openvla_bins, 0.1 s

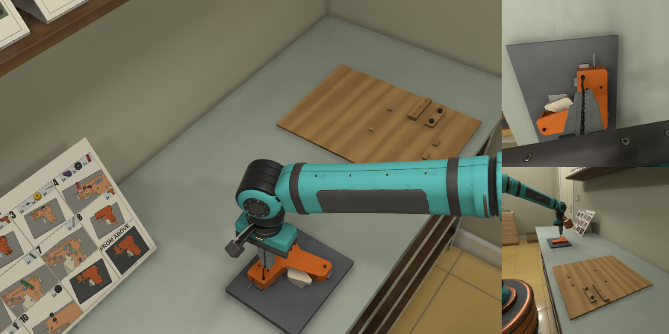R 34 191 1166, 5 68 73, -87 -34 37, 2. Camera 1060, -4 -69 -73

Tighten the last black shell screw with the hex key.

129 129 127 129 147 147 0
